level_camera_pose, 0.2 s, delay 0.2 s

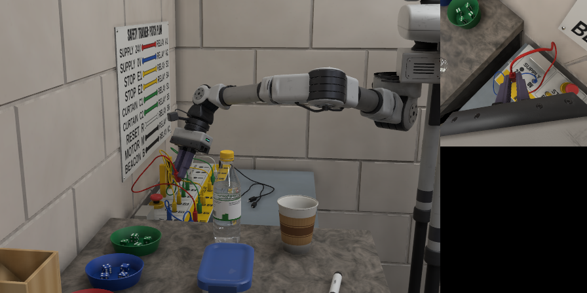R -114 442 1435, -34 85 -39, -75 0 66, 12. Base. Camera 641, 0 25 97, 100 0 0
R472610609466585461425500566012 B500500500

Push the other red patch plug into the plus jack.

R463632606438568460446500584000
